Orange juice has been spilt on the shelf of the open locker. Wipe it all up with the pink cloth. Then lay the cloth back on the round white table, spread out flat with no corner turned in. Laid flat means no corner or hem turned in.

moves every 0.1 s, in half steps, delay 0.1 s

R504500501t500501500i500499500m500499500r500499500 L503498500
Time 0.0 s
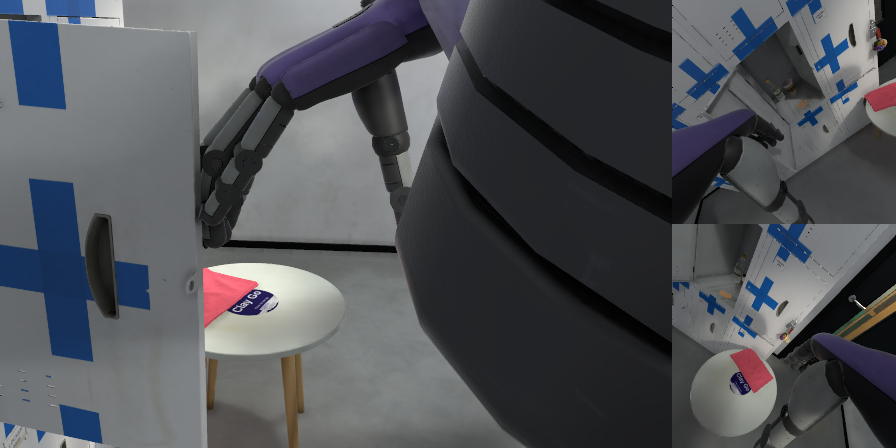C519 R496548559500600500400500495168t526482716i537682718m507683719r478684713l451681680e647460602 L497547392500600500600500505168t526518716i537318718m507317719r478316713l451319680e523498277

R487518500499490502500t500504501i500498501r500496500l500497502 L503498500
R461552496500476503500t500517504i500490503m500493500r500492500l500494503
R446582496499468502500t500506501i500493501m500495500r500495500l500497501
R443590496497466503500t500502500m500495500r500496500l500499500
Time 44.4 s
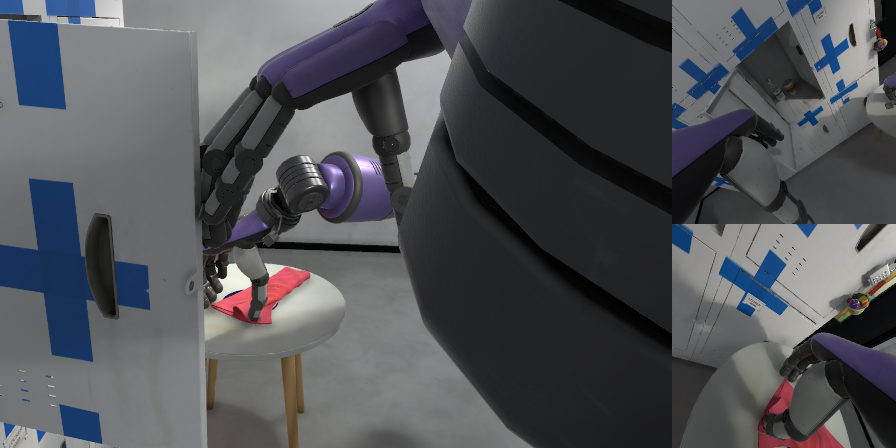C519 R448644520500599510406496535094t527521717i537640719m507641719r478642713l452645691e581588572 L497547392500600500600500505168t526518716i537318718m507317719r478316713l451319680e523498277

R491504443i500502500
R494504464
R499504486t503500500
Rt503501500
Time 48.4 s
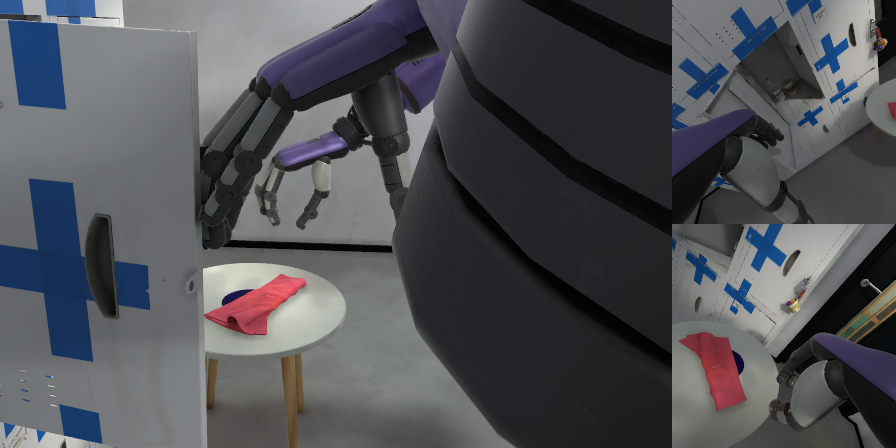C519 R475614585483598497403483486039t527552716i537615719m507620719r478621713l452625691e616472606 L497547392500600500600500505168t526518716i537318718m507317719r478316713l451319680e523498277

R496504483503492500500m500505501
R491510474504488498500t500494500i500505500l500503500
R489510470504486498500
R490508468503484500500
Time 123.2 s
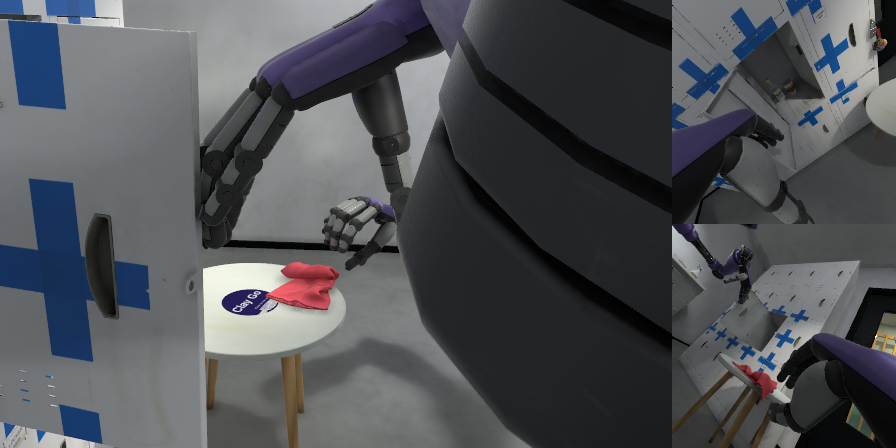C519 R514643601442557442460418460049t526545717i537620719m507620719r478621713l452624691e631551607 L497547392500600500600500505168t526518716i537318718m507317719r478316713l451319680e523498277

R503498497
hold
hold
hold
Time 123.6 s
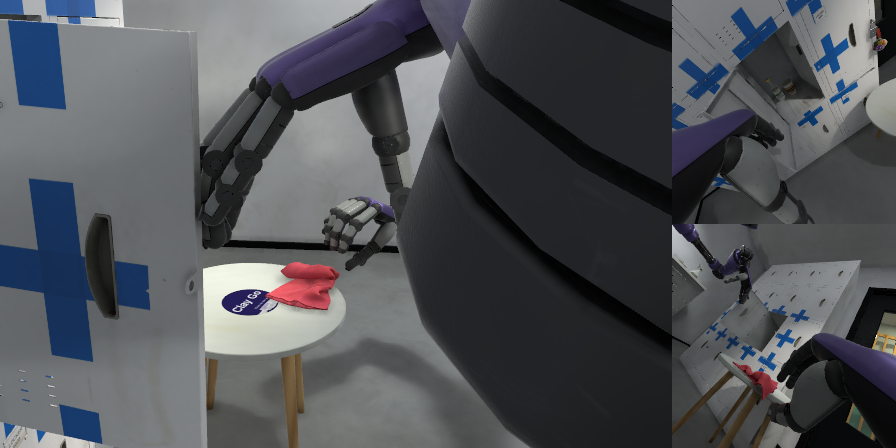C519 R514643601442557442459418460049t526545717i537620719m507620719r478621713l452624691e632551607 L497547392500600500600500505168t526518716i537318718m507317719r478316713l451319680e523498277

R500502494491508495500i500499500m500499500r500499500l500499500
R498506490481516489500i500501500m501500500
R498510487476520488500t501503500i500499500m500499500
R498510487477520491500t501501500i500498500m500498500r500499500l500499500
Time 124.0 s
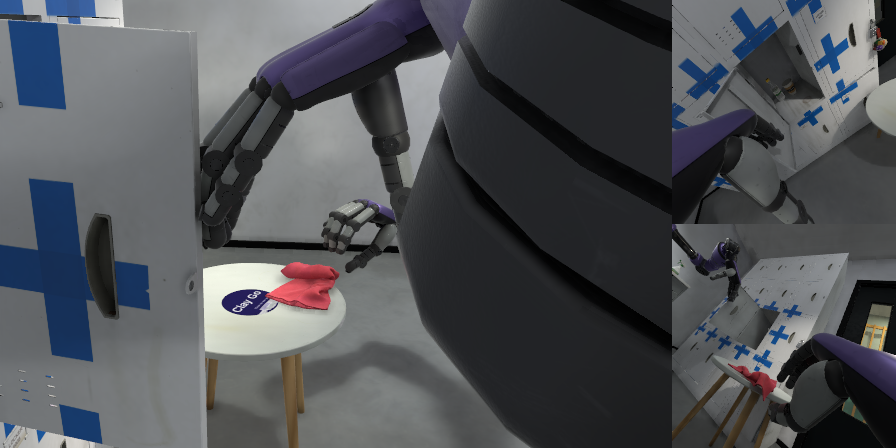C519 R513644599441554441450417474048t526545717i537620719m507620719r478620713l452624691e634551607 L497547392500600500600500505168t526518716i537318718m507317719r478316713l451319680e523498277

R498510487477518491500t501504500m500499500
R498508487477518491500t500500501i500498500m500499500r500498500l500498500
R496508486478520489500t500503500m500499500r500499500
R496510486478520489500t499500500i500499500m500498500r500499500l500498500
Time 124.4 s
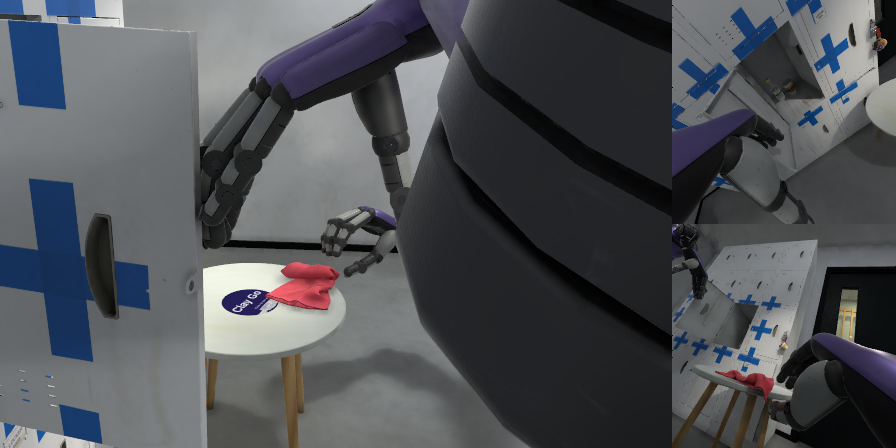C519 R511646597437549440441419496044t527547718i537617719m507618719r478618713l451622691e639552607 L497547392500600500600500505168t526518716i537318718m507317719r478316713l451319680e523498277

R498510487478518489500r500499500
R499510486478518489500i500501500m500501500
R499506486478518489500i500499500m500499500r500499500
R499508486478518489500i500501500m500501500r500499500l500499500
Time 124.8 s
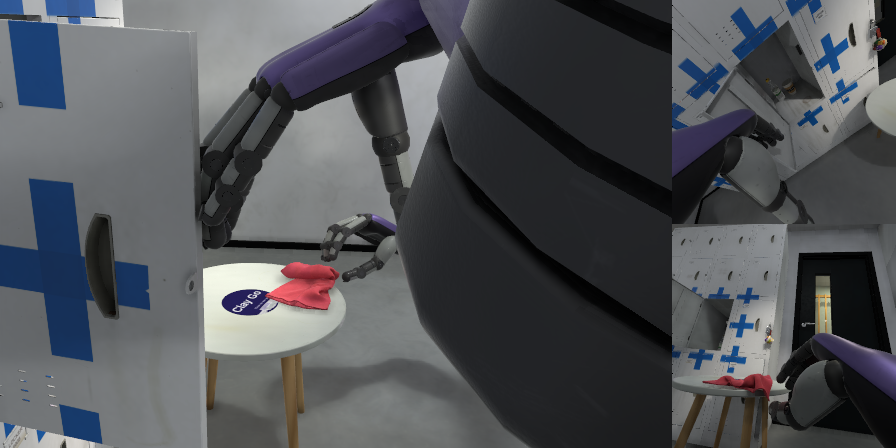C519 R510649594433544441435426519043t526548718i537617719m507617719r478617713l451621691e643551607 L497547392500600500600500505168t526518716i537318718m507317719r478316713l451319680e523498277

R496508486478518489500t501504499i500498500m500499500r500499500
R497508485478518489500t500501500m500499500
R499504492487512494500t501504499
Rt501509498i500496499m500498499
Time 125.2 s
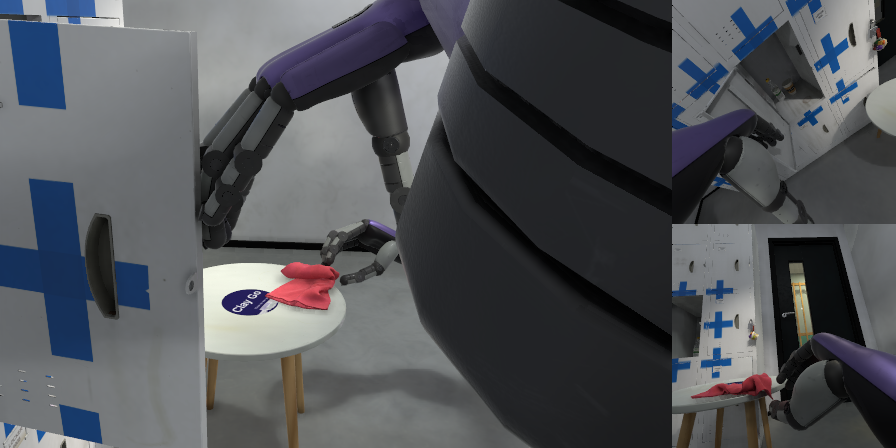C519 R509650592429540443433436538039t526550717i537615719m507616719r478616712l451620691e647551606 L497547392500600500600500505168t526518716i537318718m507317719r478316713l451319680e523498277

Rt500499500i500499500m500499500
Ri500501500
hold
Rt500498501
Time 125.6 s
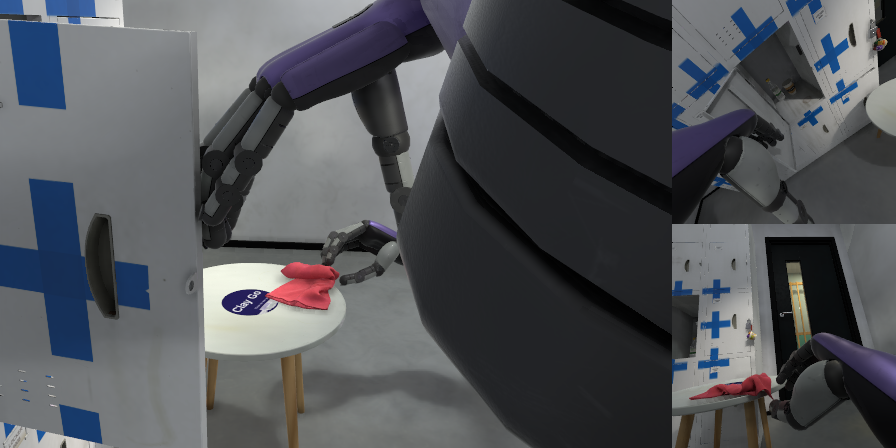C519 R509650592429541443433435537039t526550717i537615719m507615719r478616712l451620691e647551606 L497547392500600500600500505168t526518716i537318718m507317719r478316713l451319680e523498277

R501496498
R500494500
hold
hold
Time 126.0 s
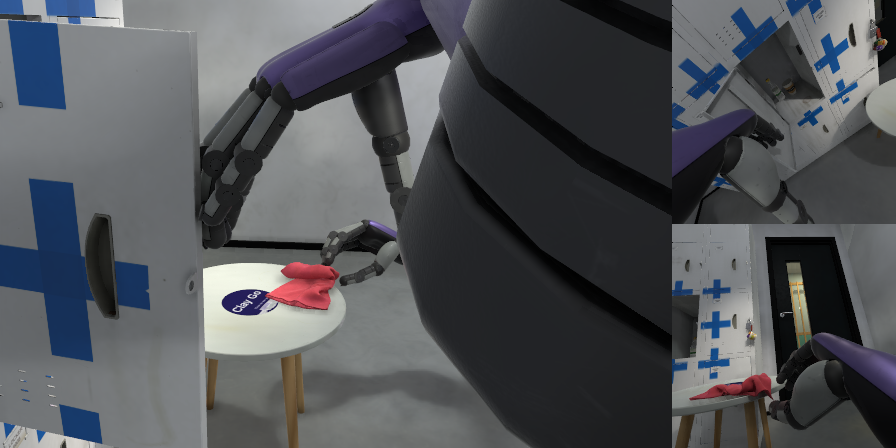C519 R509650592429541443433435537040t526549718i537615719m507615719r478616712l451620691e647550607 L497547392500600500600500505168t526518716i537318718m507317719r478316713l451319680e523498277

hold
R495498490
R488496480
R484496476
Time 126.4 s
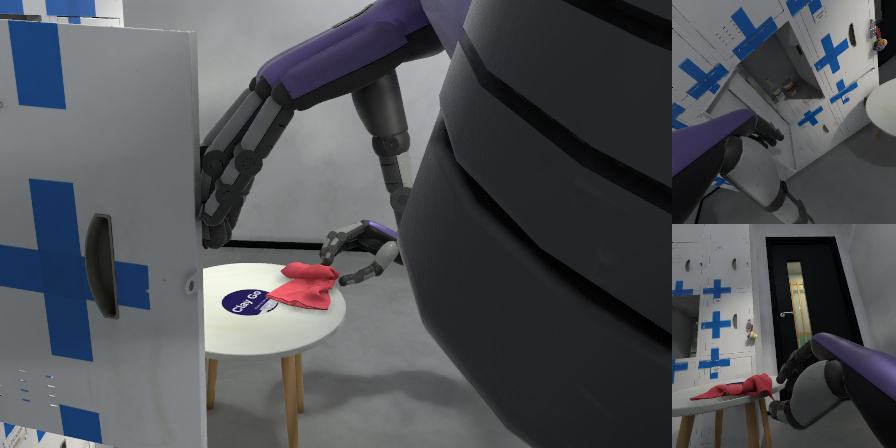C519 R507650590429540443433435537040t526549718i537615719m507615719r478616712l451620691e647551606 L497547392500600500600500505168t526518716i537318718m507317719r478316713l451319680e523498277

R485498477t500502500i500498501m500498501r500497500l500497500
R489498482t500505499i500499500m500499500
R493496486t500502500i500498500m500498500
R498496493
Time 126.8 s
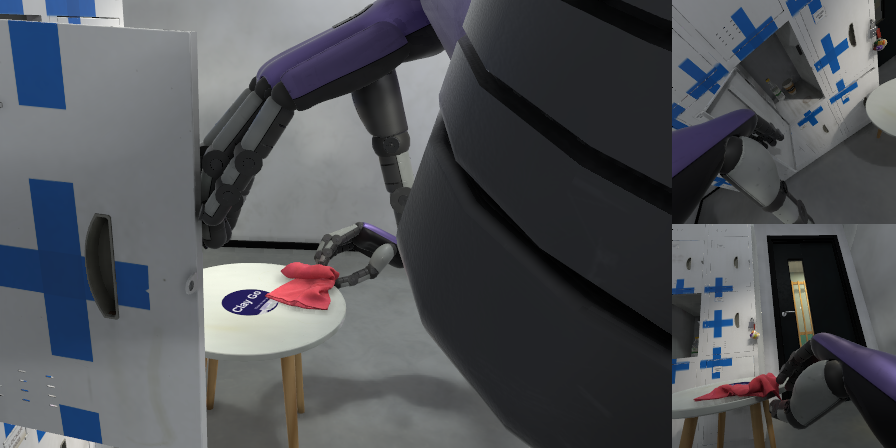C519 R504650586429540443433435537035t526552717i537614719m507613719r478613712l451617691e647552606 L497547392500600500600500505168t526518716i537318718m507317719r478316713l451319680e523498277

hold
hold
Rt500504500i500496500m500496500r500497500l500495500
Rt500503500i500499500m500499500r500496500
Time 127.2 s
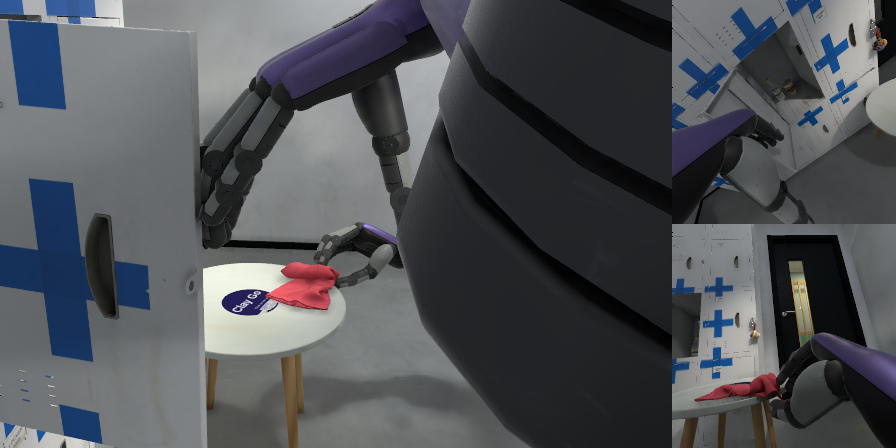C519 R504650585429541443433435537033t526552718i537612719m507611719r478613712l451616691e647552606 L497547392500600500600500505168t526518716i537318718m507317719r478316713l451319680e523498277

Rt501508498i500496499m500498499
Rt500502500i500499500m500499500
Rt500507498i500496499m500497499
Rt501511497i500494498m500496499
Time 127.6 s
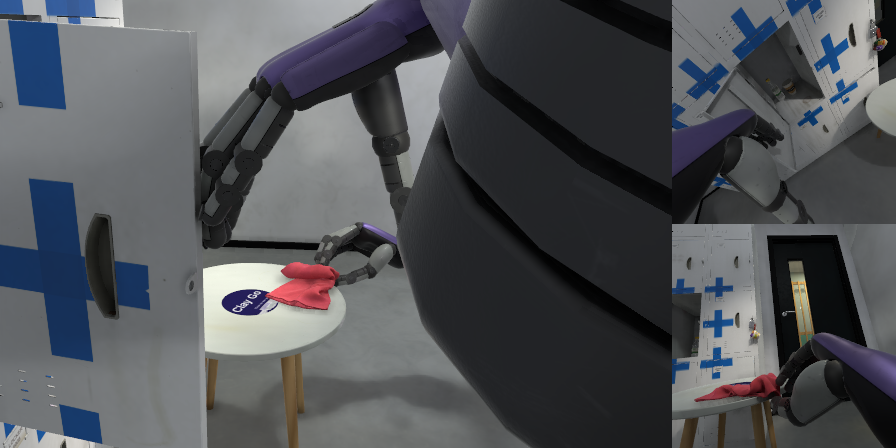C519 R504650585429541443433435537024t527558717i537609719m507609719r479609712l451612691e647552606 L497547392500600500600500505168t526518716i537318718m507317719r478316713l451319680e523498277

Rt500499500i500501500m500501500r500496500l500496500
Rt500499500i500501500m500501500
Rt499496503i500500502m500497501r500496500
Ri500499501m500497501
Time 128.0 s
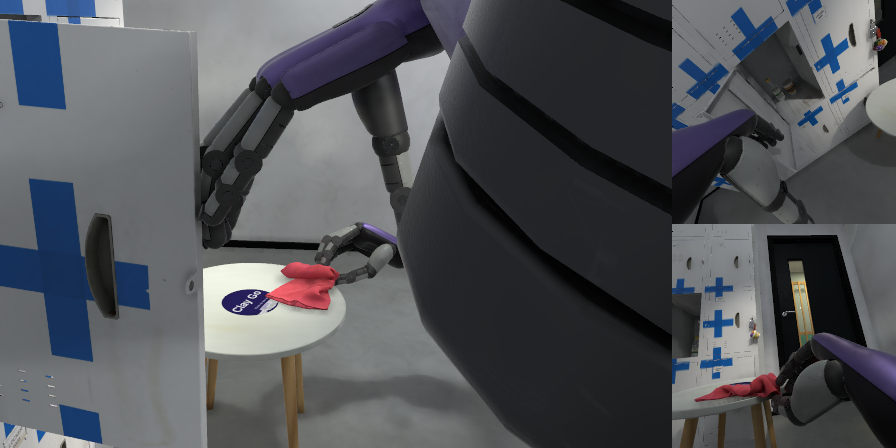C519 R504650585429541443433435537020t527561716i537607719m507607719r479605712l451609691e647552606 L497547392500600500600500505168t526518716i537318718m507317719r478316713l451319680e523498277

Ri500497500m500496500
Rt500504499r500496500l500496500
Rt500505499i500496500m500496500l500495500
Rt500504500m500496501r500497500
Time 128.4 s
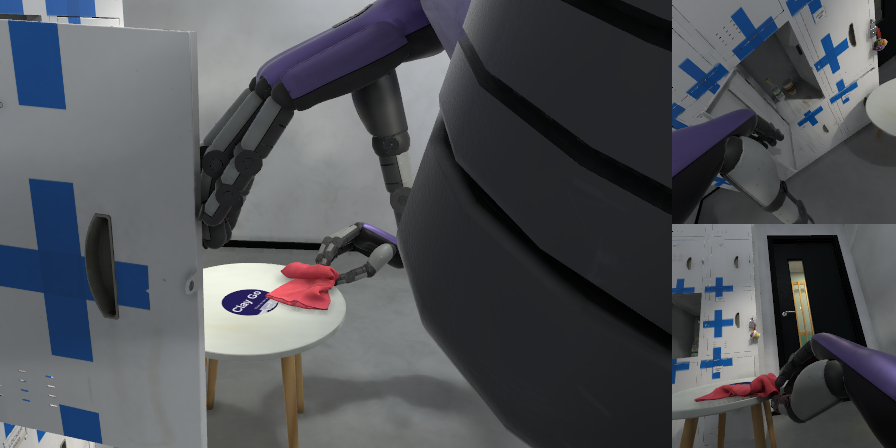C519 R504650585429541443433435537014t527563717i537604719m507603719r479601712l451605691e647552606 L497547392500600500600500505168t526518716i537318718m507317719r478316713l451319680e523498277

Ri500496500m500496500
Ri500499500m500499500r500496500l500497500
Rt500506498i500497499m500498499r500495500l500496500
Rt500505500i500496500m500495500l500494500
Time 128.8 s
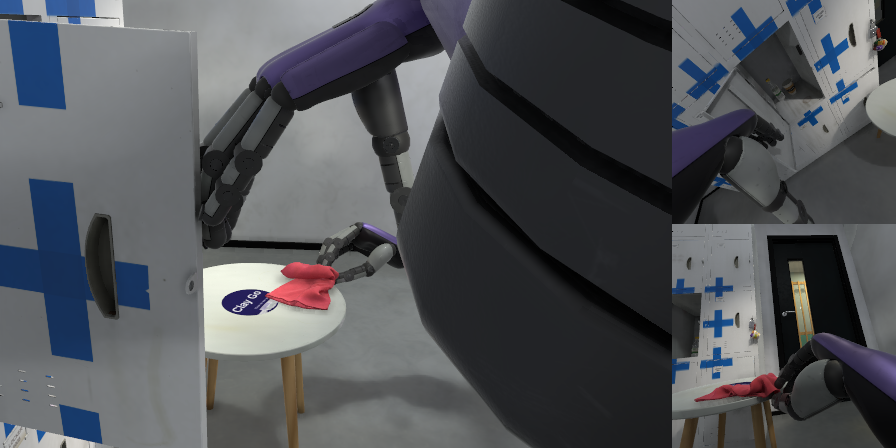C519 R504650585429541443433435537007t527566717i537600719m507600719r478597713l451601691e647552606 L497547392500600500600500505168t526518716i537318718m507317719r478316713l451319680e523498277

Rr500496500l501494500
Rt500502501i500497501m500495500r500496500l501494500
Rt500504500i500496500m500495500r500496500l500495500
Rt500505500i500495500m500495500r500496500
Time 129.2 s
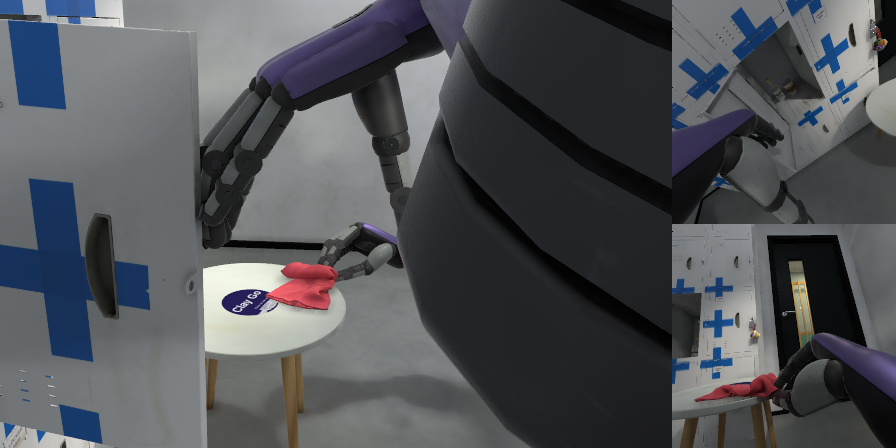C519 R504650585429541443433435537000t527571718i537596720m507593719r478592713l452593691e647552606 L497547392500600500600500505168t526518716i537318718m507317719r478316713l451319680e523498277

Rt499505500i500494500m500495500r500496500
Rt499506499i500493499
Rt500505498i500496498m500499499
Rt501513496i499492497m500496498
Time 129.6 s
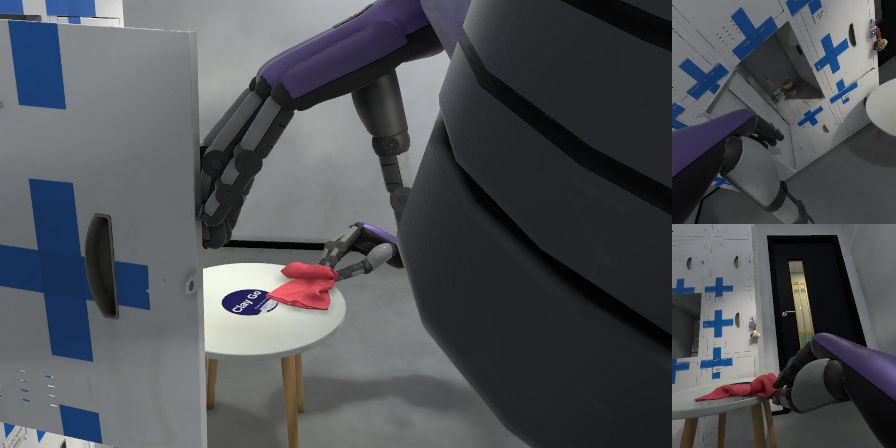C519 R504650585429541443433435537000t527571719i538594721m507589720r478588713l452592691e647552606 L497547392500600500600500505168t526518716i537318718m507317719r478316713l451319680e523498277

Rt501519494i499489496m500495498
Rt501522493i498487496m500494498
hold
hold
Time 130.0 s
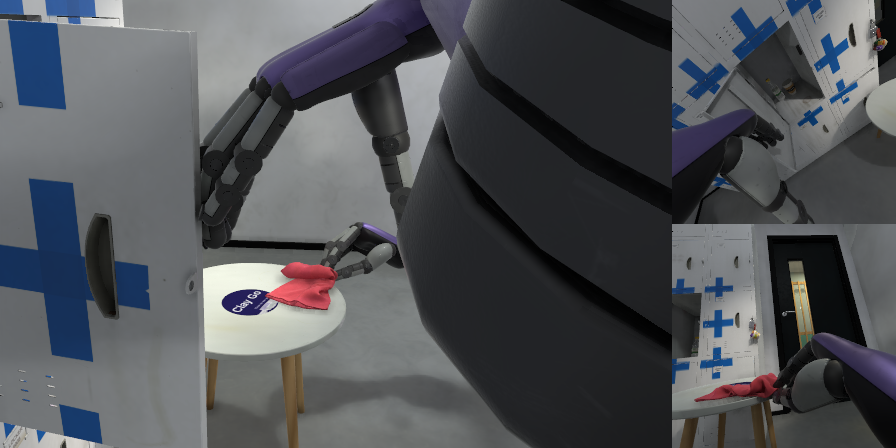C519 R504650585429541443433435537000t526572719i537595721m507586719r478588713l452592691e647552606 L497547392500600500600500505168t526518716i537318718m507317719r478316713l451319680e523498277

Ri499486495
hold
hold
R501494498 Lt500499500i500501500m500501500r500501500
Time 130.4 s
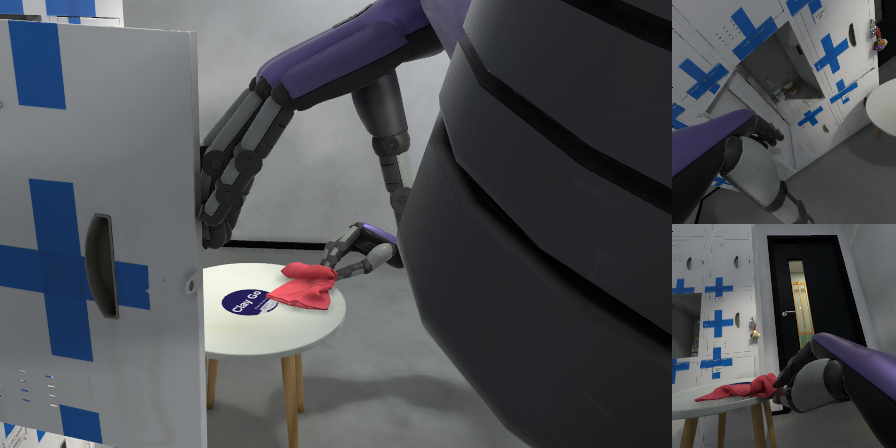C519 R504650585429541443433435537000t526572719i537594721m507586719r478588713l452592691e647552606 L497547392500600500600500505168t526518716i537318718m507317719r478316713l451319680e523498277

R495476493t502529489i499483493m501495497e486486507 L512498502t500497501r500504500l500502501e502502494
R489456485t503531488i498481493m501494497 L523500504500502503500t500487503i500508502m500506500r500507500l500505503e504490493
R487444481t503532488i498481493 L527498505500504503500t500495501i500506501m500505500r500505500l500502501e505484491
R488446480 L527500505500504503500t500495500i500507500m500505500r500505500l500504502e505484491
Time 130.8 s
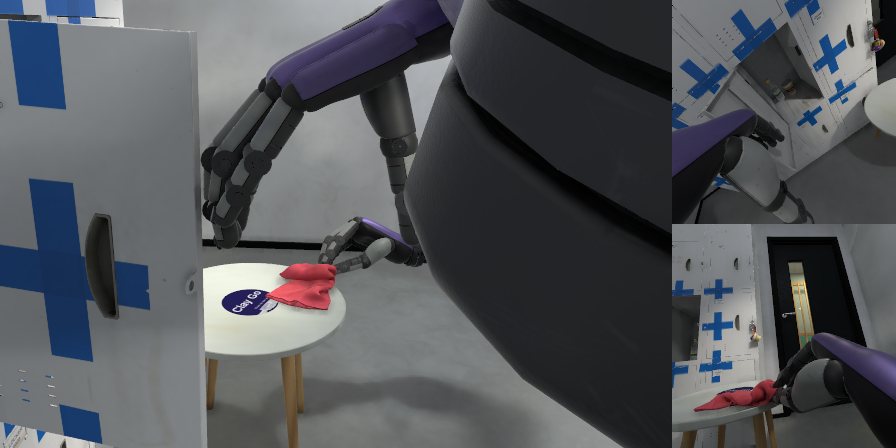C519 R502643583428541443434435538000t527573719i537594721m507586718r478588713l452592691e644544609 L500547393499600500600501504159t527509719i537325720m507322719r478323713l451323682e524494276

R488448480 L525500505500504500500m500505500r500505500l500501500e505484491
R490446478500496503500 L525498505500504500500t500497500i500504500m500505500r500505500l500504502e504488493
R490450478505494504500 L520496504t500496500i500504500m500505500r500505500e503490490
R490454481507494504500 L516498503500502500500m500505500r500504500e502498491
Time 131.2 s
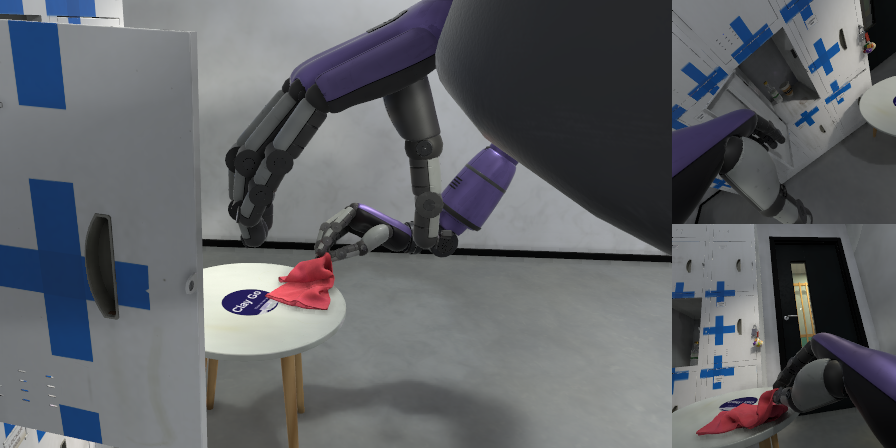C519 R499633578429542444433435536000t527573719i537595721m507586718r478588713l452592691e637530612 L505548394497600500600503502151t527506718i537331719m507328719r478329713l451327684e524488276

R493454484508494506500 L513498503t500495501i500503501m500502500l501503502e502498491
R494454482506492505500e424448503 L514498502501502498500t500498500i500503500m500503500r500503500l500496498e503500490
R494458482506492505500e402440498 L513498503t500497500i500504500m500505500r500504500l500501501e502504488
R490460481507492504500 L508500499500502500500l500504502e501506493
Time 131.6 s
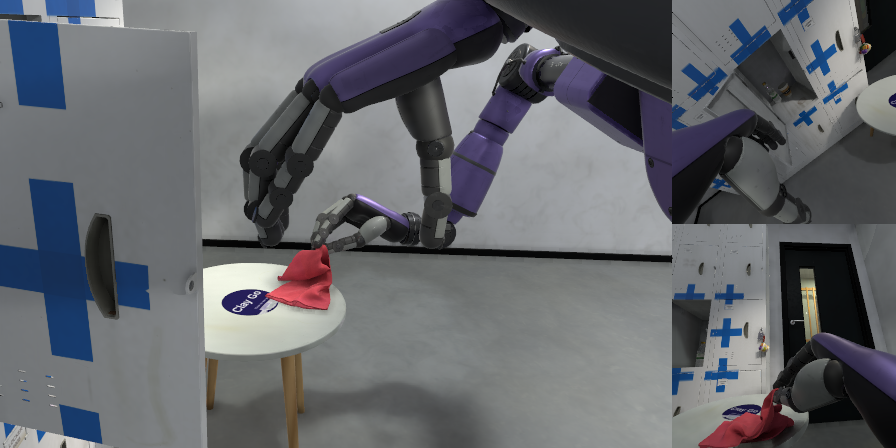C519 R497627575429544445435431530000t527573719i537595721m507586718r478588713l452592691e616515613 L507548394497600500600503500141t527502718i537336720m507333719r478333713l451328685e525485276

R488462480506494502500 L510500501500502500500t500498500m500501500e501508490
R489466482506494502500 L512496502t500491501i500505501m500502500e502502494
R490470481507492504500 L510498501t500501500i500501500m500501500e501504493
R491472482507492504500 L510498503500502500500t500496500i500503500m500503500r500504500l500504502e501506490
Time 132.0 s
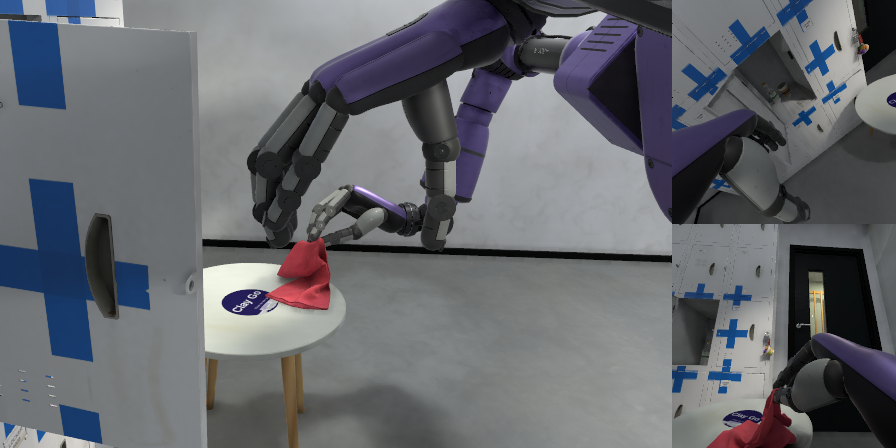C519 R494621572429546446435428524000t527573719i537595721m507586718r478588713l452592691e606505611 L509548395497600500600503500133t527496719i536339720m507336719r478335713l451333687e526483276

R487458476512494505500 L515498504t500501499i500501499m500504500e502496491
R477434462518492507500e450440481 L520500504502502501500m500504500r500504500e505488494
R474420457520490507500e437420473 L525498505500504503500t499499499i500503500m500505500r500505500l500502501e502486494
R475418455522488505500e438414465 L527500502500504503500t499497500i500504500m500505500e502486494
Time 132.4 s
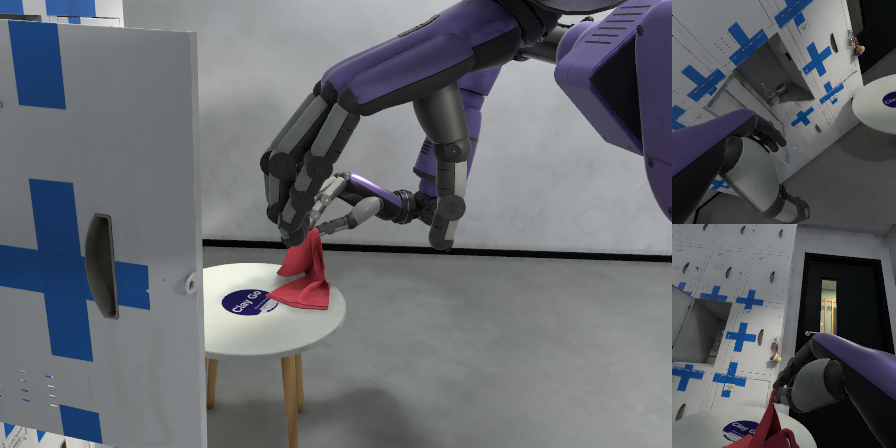C519 R490609566430550450437424512000t527573719i537595721m507586718r478588713l452592691e595490606 L512549395496600500600504498129t527496718i536341719m507341719r478340713l451337689e527478277

R475416455520488507500e453420466 L527498505502504501500t500496500i500505500m500505500r500505500l500503501e505490494
R478416458518490507500e460422464 L527498505t500494500i500505500m500505500r500505500l500505502
R480414459515492504500e467424462 L526500504500504500500t500496500i500505500m500505500r500505500l500506501
R483414462513492503500e472422458 L525500505t500495500i500505500m500505500r500505500l500505500e505494497
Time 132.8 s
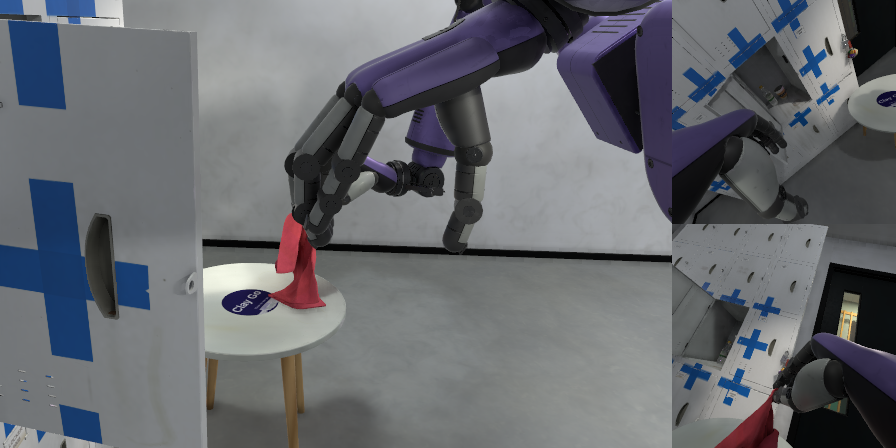C519 R485592557430556454439421497000t527573718i537595721m507586718r478588713l452592691e586468597 L517549397495600501600505495116t526490718i536348719m507348719r478347713l452344691e527474278

R485412461512492505500e479422456 L525500505499504502500t500496500i500505500m500505500r500505500l500505500e503490497
R487412466510492503500e482426453 L526498504500504503500t500495500i500505500m500505500r500505500l500505500e500500497
R487412466510492503500e487426450 L527500505t500490500i500505500m500505500r500505500l500506500
R487410466510494503500e491426448 L526500506502504501500t500495500i500505500m500505500r500505500l500505500
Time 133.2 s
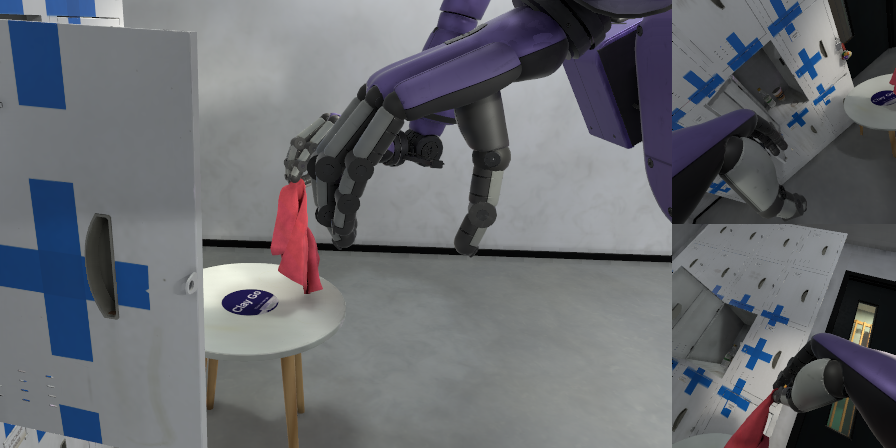C519 R482574550431559457440421487000t527574718i537595721m507586718r478588713l452592691e585447585 L522549397493600501600507493103t526483718i536354719m507354719r479354713l452352691e528471280

R489410467510494503500e494428445 L526500506t500491500i500505500m500505500r500505500l500505500
R489410467510494503500e498430443 L526498506499504502500t500495500i500506500m500506500r500505500l500504500
R490414468512494502500e502432439 L527500505t500491500r500505500l500505500e500502500
R489412467512494502500e503436437 L526500504500504500500t500496500i500505500m500506500r500505500l500505500e504492495
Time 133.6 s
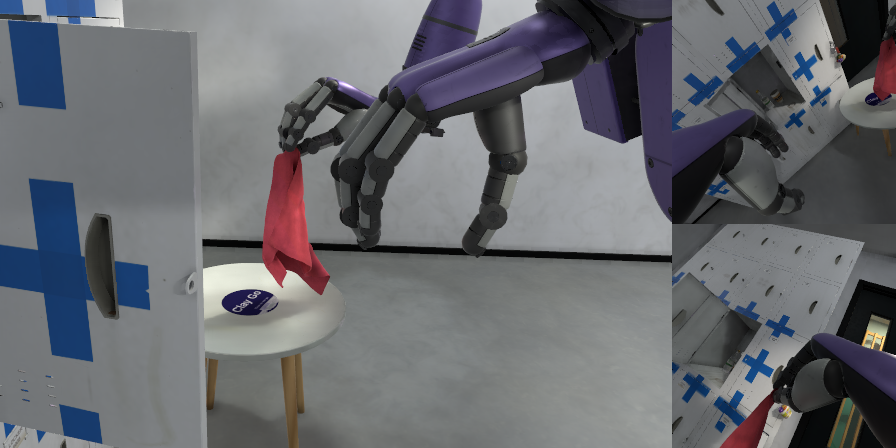C519 R480555543432562461441422478000t527574718i537595721m507586718r478588713l452592691e587428571 L527550399492600501599508490087t526474718i536361719m507361719r479360713l452359691e528469282

R490412468510496503500e506440437 L526500504500504500500t500497500i500505500m500505500r499505500l500505500e505492494
R490414468510496503500e527448452 L525498505500504500500t500497500i501505500m500505500r499505500l500505500
R494436476507496504500e534472482 L520500504t500496500i501505500m499505500r500505500
R499466489e515498504 Lt500496500i500504500r500504500
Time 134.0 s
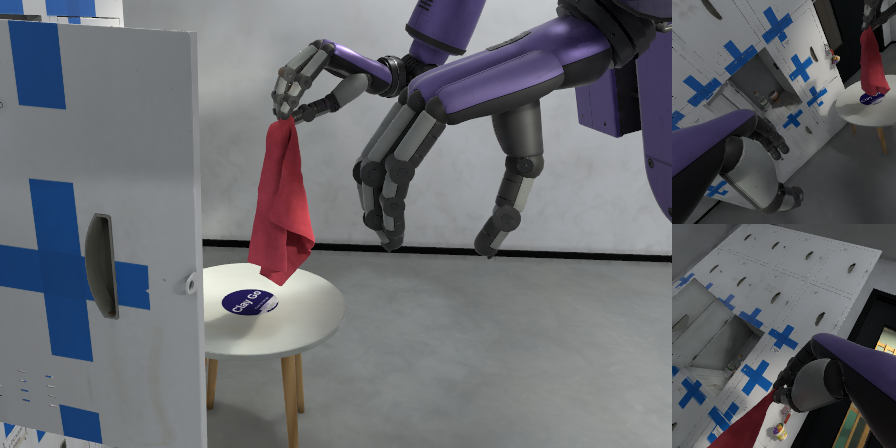C519 R477538536433565464442424470000t527574718i537595721m507586718r478588713l452592691e596414559 L532550399491600501599509488076t526470718i537368719m507368719r478367713l452365691e529465284

Re490514515 L504498501500500500500i500501500m500501500
Lt500490499i500505500m500502500r500501500
R502500501 Lt500497500i500502500m500501500
Lt500501500i500499500m500499500
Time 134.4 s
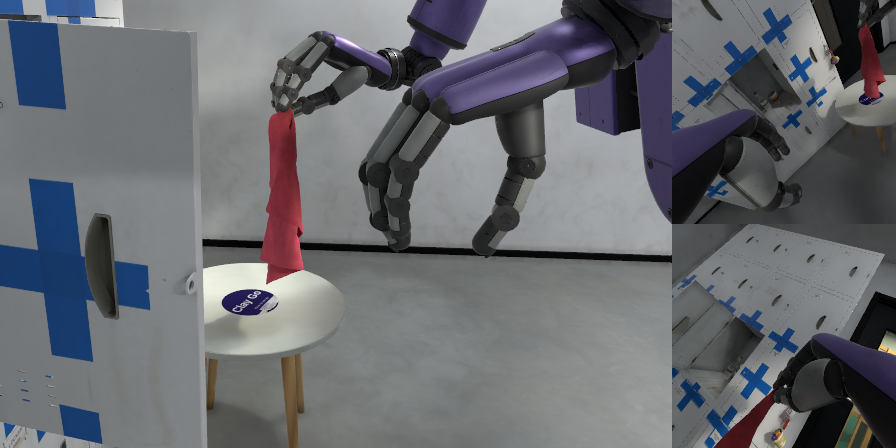C519 R477537536432564464443423470000t527574718i537595721m507586718r478588713l452592691e598414560 L532550399491600501599509488064t527462717i537372719m507371719r478369713l452365691e529465284

Li500498500m500499500
L504498501
R503500500 L506496502
hold
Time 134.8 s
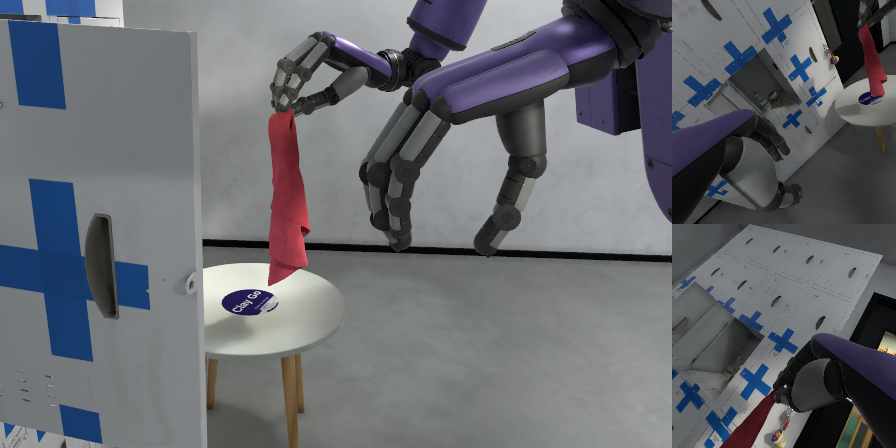C519 R477538536432564464444423470000t527574718i537595721m507586718r478588713l452592691e597415560 L532550400491600501599509488070t526466718i537370719m507370719r478369713l452365691e529465285

L502498501
R502496501501500498500
hold
R503496500
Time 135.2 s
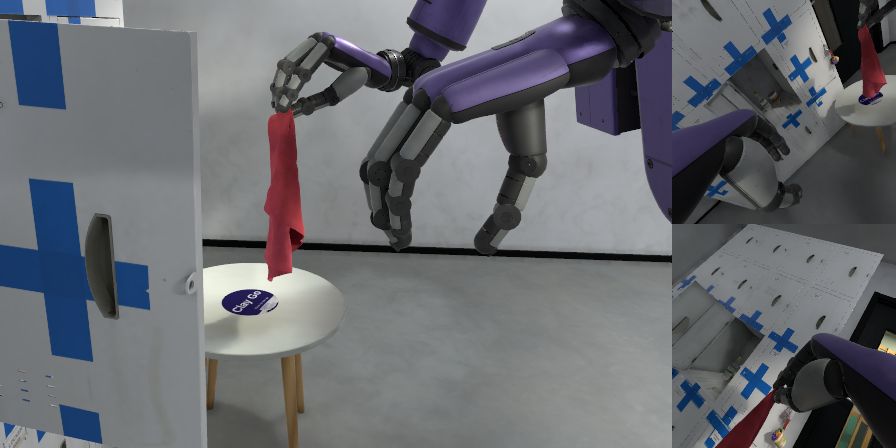C519 R477538536433564464443423470000t527574718i537595721m507586718r478588713l452592691e597414560 L532550400492600501599509488070t526466718i537370719m507370719r478369713l452365691e529465285

hold
hold
hold
hold
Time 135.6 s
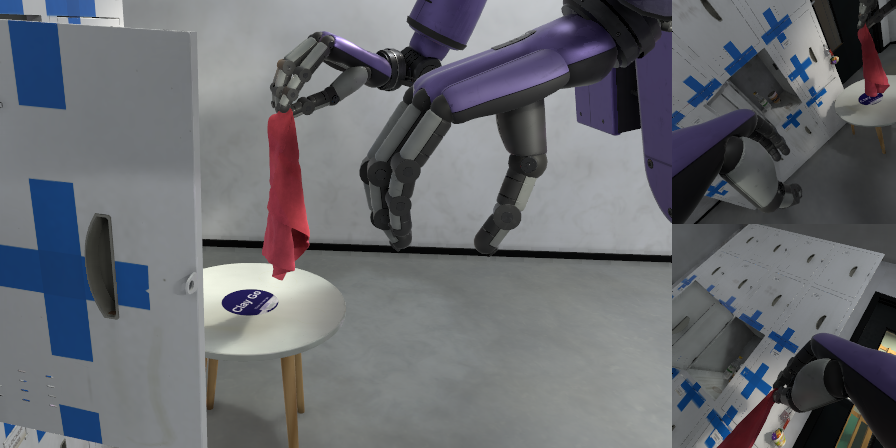C519 R477538536433564464443423470000t527574718i537595721m507586718r478588713l452592691e597414560 L532550400492600501599509488070t526466718i537370719m507370719r478369713l452365691e529465285

hold
hold
hold
hold
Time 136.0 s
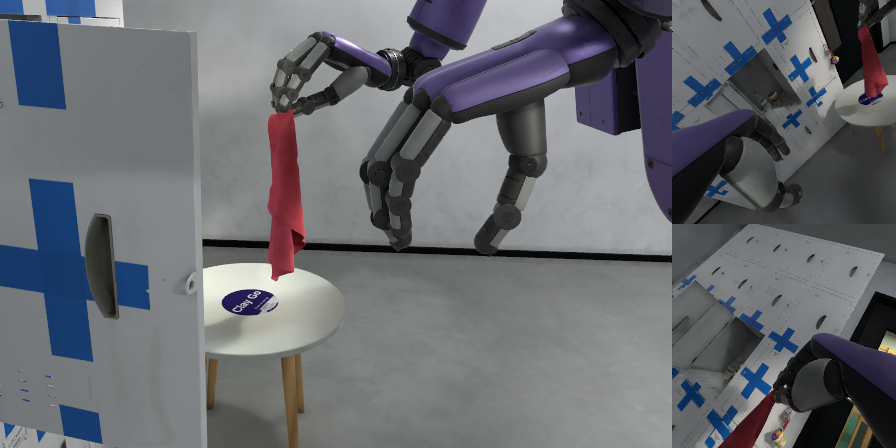C519 R477538536433564464443423470000t527574718i537595721m507586718r478588713l452592691e597414560 L532550400491600501599509488070t526466718i537370719m507370719r478369713l452365691e529465285

hold
hold
hold
hold
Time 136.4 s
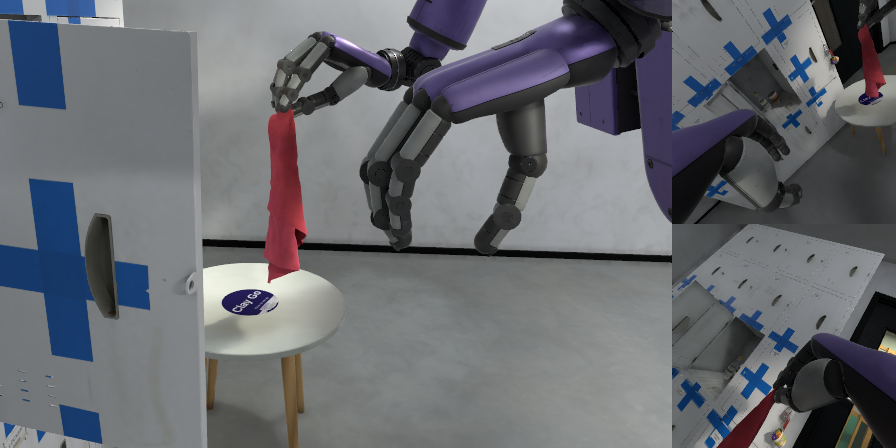C519 R477538536433564464443423470000t527574718i537595721m507586718r478588713l452592691e597414560 L532550400491600501599509488070t526466718i537370719m507370719r478369713l452365691e529465285

hold
hold
hold
hold
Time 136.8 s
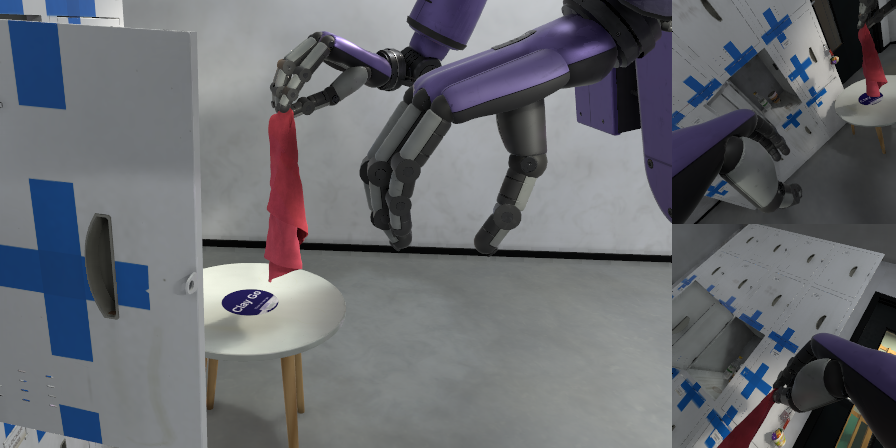C519 R477538536433564464443423470000t527574718i537595721m507586718r478588713l452592691e597414560 L532550400491600501599509488070t526466718i537370719m507370719r478369713l452365691e529465285

hold
hold
hold
hold
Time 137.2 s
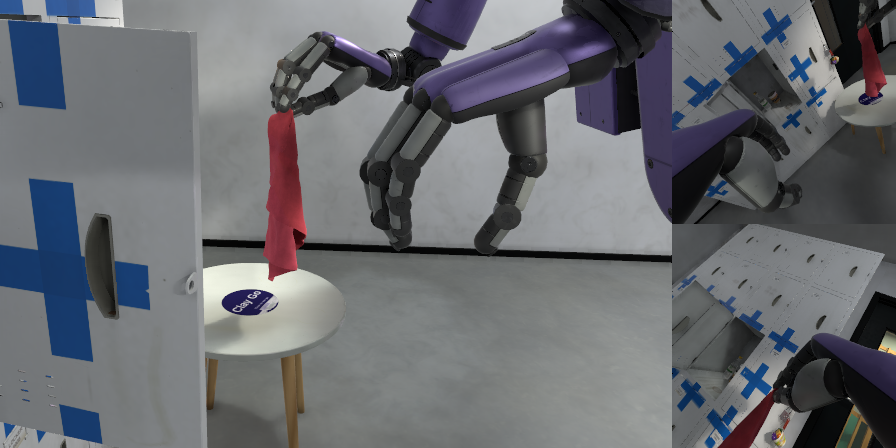C519 R477538536433564464443423470000t527574718i537595721m507586718r478588713l452592691e597414560 L532550400491600501599509488070t526466718i537370719m507370719r478369713l452365691e529465285

hold
hold
hold
hold
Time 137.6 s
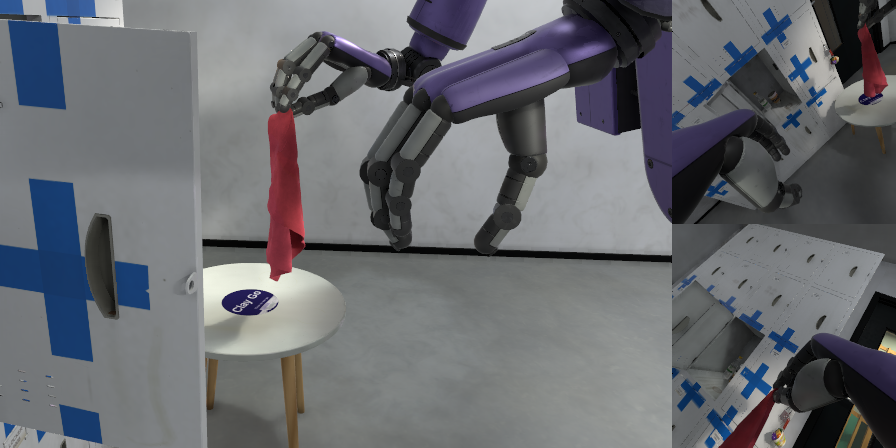C519 R477538536433564464443423470000t527574718i537595721m507586718r478588713l452592691e597414560 L532550400491600501599509488070t526466718i537370719m507370719r478369713l452365691e529465285

hold
hold
hold
hold
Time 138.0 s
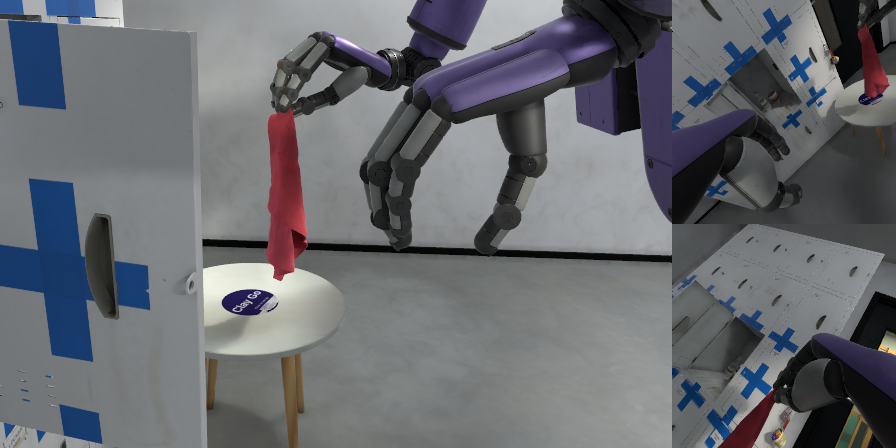C519 R477538536433564464443423470000t527574718i537595721m507586718r478588713l452592691e597414560 L532550400491600501599509488070t526466718i537370719m507370719r478369713l452365691e529465285

hold
hold
hold
hold
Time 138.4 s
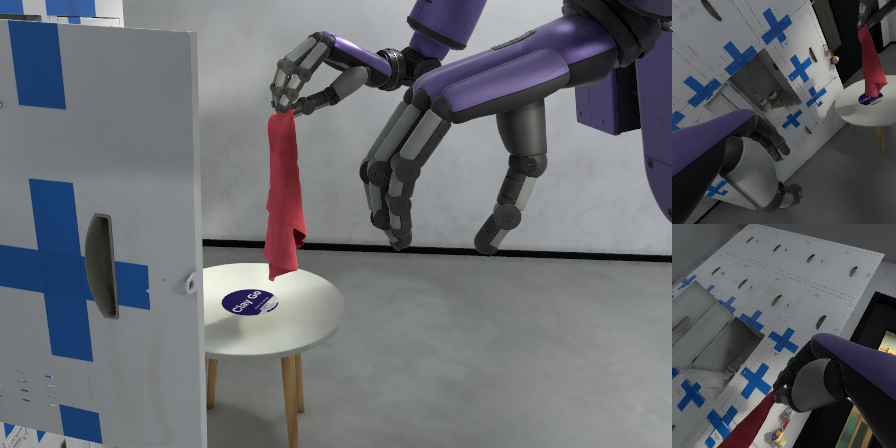C519 R477538536433564464443423470000t527574718i537595721m507586718r478588713l452592691e597414560 L532550400491600501599509488070t526466718i537370719m507370719r478369713l452365691e529465285

hold
hold
hold
hold
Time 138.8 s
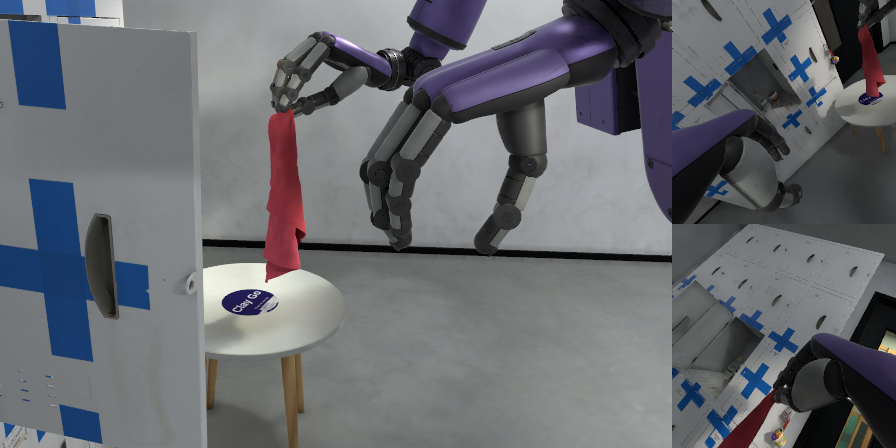C519 R477538536433564464443423470000t527574718i537595721m507586718r478588713l452592691e597414560 L532550400491600501599509488070t526466718i537370719m507370719r478369713l452365691e529465285

hold
hold
hold
hold
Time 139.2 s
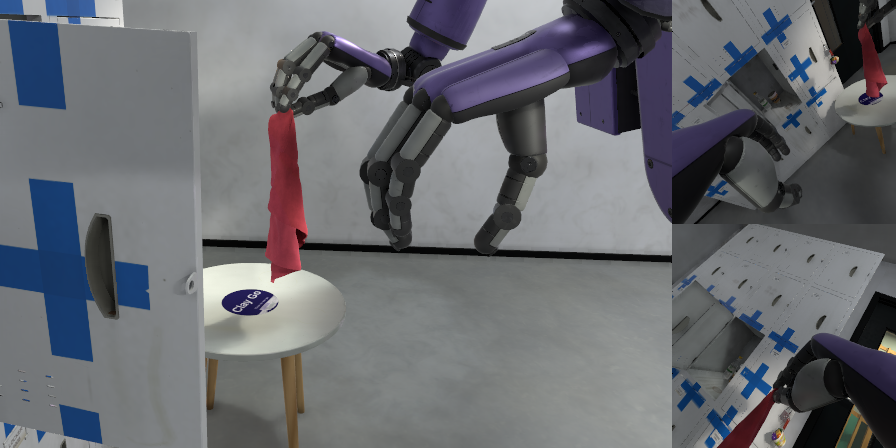C519 R477538536433564464443423470000t527574718i537595721m507586718r478588713l452592691e597414560 L532550400491600501599509488070t526466718i537370719m507370719r478369713l452365691e529465285

hold
hold
hold
hold
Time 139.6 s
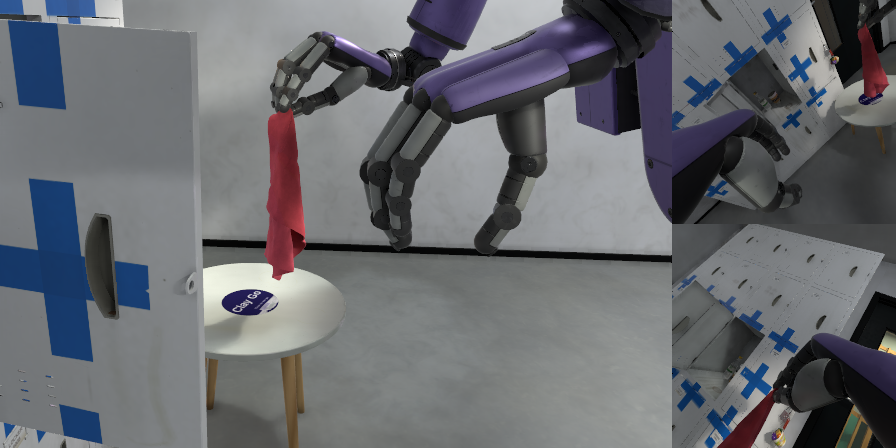C519 R477538536433564464443423470000t527574718i537595721m507586718r478588713l452592691e597414560 L532550400491600501599509488070t526466718i537370719m507370719r478369713l452365691e529465285

hold
hold
hold
hold
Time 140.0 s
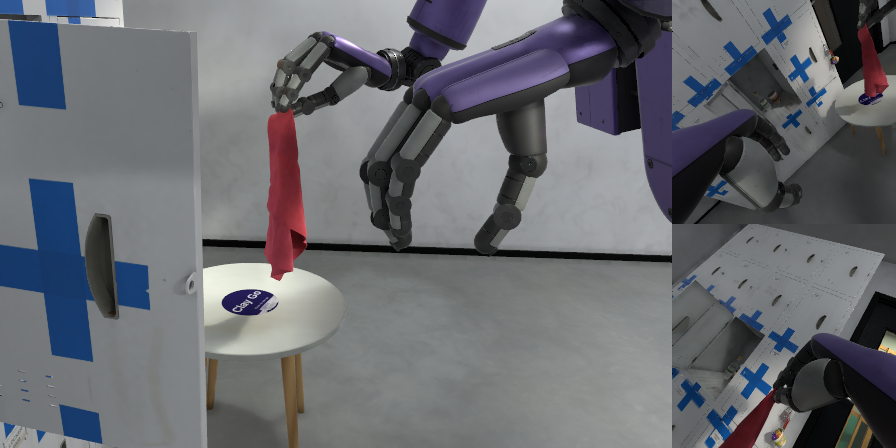C519 R477538536433564464443423470000t527574718i537595721m507586718r478588713l452592691e597414560 L532550400491600501599509488070t526466718i537370719m507370719r478369713l452365691e529465285

hold
hold
hold
hold
